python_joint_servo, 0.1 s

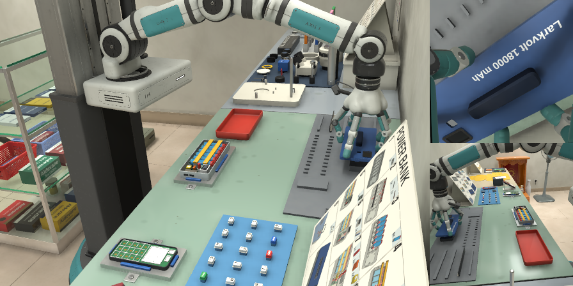R joints -5 64 48 0 69 -5, 782 65 821, -1 0 -100, 99 17 -1, 88, tips 0 -53 147, 98 -33 140, 31 42 147, -29 41 146, -102 -32 139. Torso joints 597. Base. Camera 972 -1015 1343, -46 77 -44, 87 48 -7
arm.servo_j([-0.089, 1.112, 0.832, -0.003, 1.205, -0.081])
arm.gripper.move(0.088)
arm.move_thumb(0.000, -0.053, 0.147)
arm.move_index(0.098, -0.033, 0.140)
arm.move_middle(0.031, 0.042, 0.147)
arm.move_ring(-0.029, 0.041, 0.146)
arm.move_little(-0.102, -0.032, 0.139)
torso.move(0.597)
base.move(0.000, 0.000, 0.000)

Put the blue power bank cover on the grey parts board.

arm.servo_j([-0.094, 1.165, 0.794, -0.001, 1.179, -0.077])
arm.gripper.move(0.072)
arm.move_thumb(0.000, -0.034, 0.143)
arm.move_index(0.093, -0.030, 0.144)
arm.move_middle(0.031, 0.026, 0.144)
arm.move_ring(-0.030, 0.029, 0.144)
arm.move_little(-0.100, -0.032, 0.141)
